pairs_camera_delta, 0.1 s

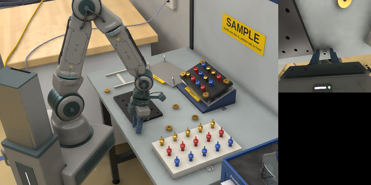R -9 144 1536, -12 86 50, 32 51 -80, 33. Base. Camera 1782, -7 -83 -55

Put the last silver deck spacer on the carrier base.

position x=+0 y=+0 z=+0 grip=-29 | base forward=+0 left=+0 turn_left=+0.0
